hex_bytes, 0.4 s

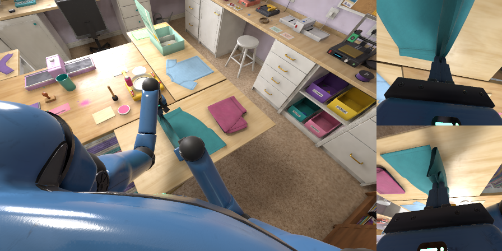R -14 626 263, -11 92 36, -85 10 -51, 4. L -161 705 518, 2 100 4, -85 4 -53, 4. Base. Head 18 58. Camera 825, 0 85 53, 100 0 0

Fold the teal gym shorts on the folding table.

82B7C684F78C839818FEB8007D18267C67EA7E5FD0800800800800800
